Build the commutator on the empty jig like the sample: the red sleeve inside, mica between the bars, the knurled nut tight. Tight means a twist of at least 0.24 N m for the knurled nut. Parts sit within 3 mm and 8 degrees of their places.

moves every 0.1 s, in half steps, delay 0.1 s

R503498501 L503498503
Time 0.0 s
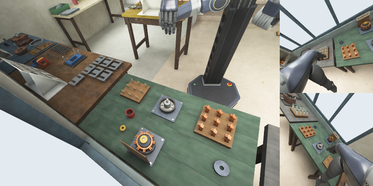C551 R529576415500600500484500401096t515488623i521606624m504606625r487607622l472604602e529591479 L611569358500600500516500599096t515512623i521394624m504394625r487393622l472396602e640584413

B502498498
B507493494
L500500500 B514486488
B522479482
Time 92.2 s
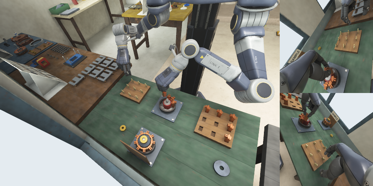C551 R461629403500600500496500400052t515514624i524581626m506580625r490540566l479539559e473614496 L510630357500600498595500530000t515464624i516445626m507455563r490457556l478459551e595614329

L502504504491496499500
L502510504489496500500
L502514504491498499500
L501516502495498498500
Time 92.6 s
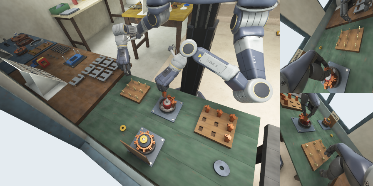C551 R461629403500600500496500400052t515514624i524581626m506580625r490540566l479539559e473614496 L510631358501600492594502533000t515464624i516445626m507455563r490457556l478459551e593613329

L502518499496498500500
L502516499496498500500
L503516501496498500500
L503516503
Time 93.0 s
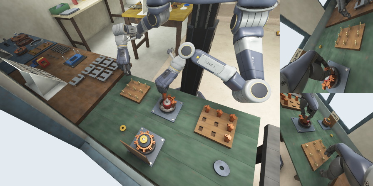C551 R461629403500600500496500400052t515514624i524581626m506580625r490540566l479539559e473614496 L510635357502599488594502534000t515464624i516445626m507455563r490457556l478459551e593615330

L503512503497500499500
L503508501497500499500
hold
hold
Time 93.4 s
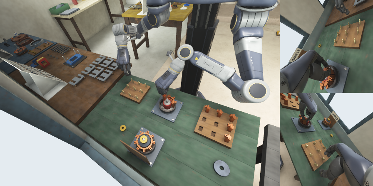C551 R461629403500600500496500400052t515514624i524581626m506580625r490540566l479539559e473614496 L510638358503599486594502534000t515464624i516445626m507455563r490457556l478459551e593616331

hold
L503500501e503494497
L503504501498500501500
L502506499
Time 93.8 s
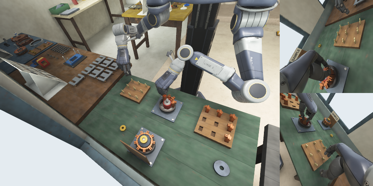C551 R461629403500600500496500400052t515514624i524581626m506580625r490540566l479539559e473614496 L510638358503599486594502534000t515464624i516445626m507455563r490457556l478459551e593615331

L503508501
L504508500
L503508501
L503506501
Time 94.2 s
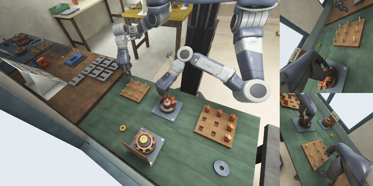C551 R461629403500600500496500400052t515514624i524581626m506580625r490540566l479539559e473614496 L510640358503599485594503535000t515464624i516445626m507455563r490457556l478459551e594616331

hold
Lt504483494i503516494
hold
hold
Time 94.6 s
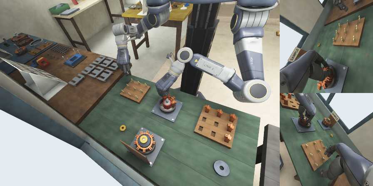C551 R461629403500600500496500400052t515514624i524581626m506580625r490540566l479539559e473614496 L510641358503599485594503535000t516464624i517445626m507455563r490457556l478459551e595617331

L503500501501500502500
L503502501
L503506501i501518493
L501508502
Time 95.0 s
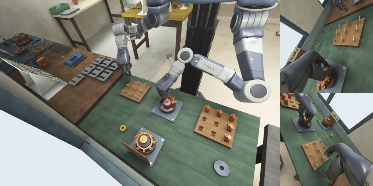C551 R461629403500600500496500400052t515514624i524581626m506580625r490540566l479539559e473614496 L510642358502599486594503535000t517464624i518445626m507455563r490457556l478459551e595617332

hold
L503500501
hold
hold
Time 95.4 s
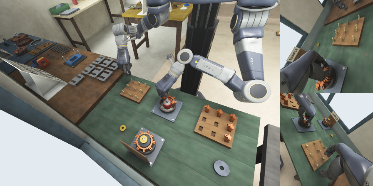C551 R461629403500600500496500400052t515514624i524581626m506580625r490540566l479539559e473614496 L510643358502599485594503535000t517464624i517445626m507455563r490457556l478459551e596618332

L503500501t502487496i502514495
Lt501495498i501505498
Lt500501500i500499500
Lt500502500i499498500
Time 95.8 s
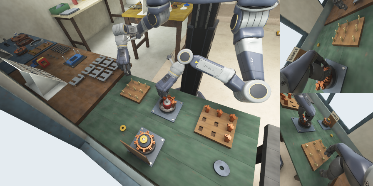C551 R461629403500600500496500400052t515514624i524581626m506580625r490540566l479539559e473614496 L510643358502599485594503534000t517464624i517444626m507455563r490457556l478459551e596618332

Lt500503500i499497500
Lt500504500i499496500
Li499495499m500500503r500500503l500501503
Lt499500500i499497499m500501506r500502506
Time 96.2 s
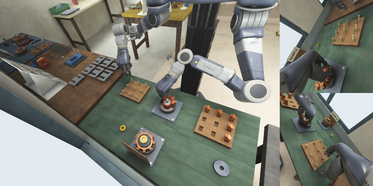C551 R461629403500600500496500400052t515514624i524581626m506580625r490540566l479539559e473614496 L510643358502599485594503535005t516468624i516441626m507455563r490457556l478459551e596618332

Lm500501504r500501504l501502504
Lm500501506r500503504l501501504
Lm500501505r500502504l501501504
L501496502m499500505l500500503
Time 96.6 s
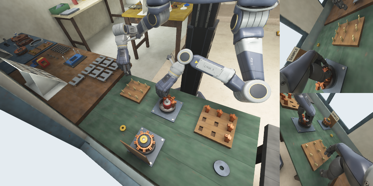C551 R461629403500600500496500400052t515514624i524581626m506580625r490540566l479539559e473614496 L510643358502599485594503535006t516468624i515438625m507456569r490459562l479461556e596618332

L501492502r500500502
Li500501500m500500502r500499502l500500501
Lm500500501
hold
